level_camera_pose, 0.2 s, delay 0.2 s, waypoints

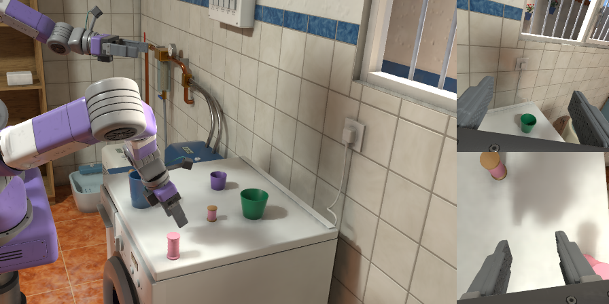R -106 630 1107, 36 91 23, 53 0 -85, 56. L -240 238 1347, 99 7 -10, -10 -3 -99, 94. Camera 699, 2 37 93, 100 -5 0
R473657527536591523553500415056 L440560587599507490490497401094

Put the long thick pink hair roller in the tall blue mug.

R473650522535590524554501416076
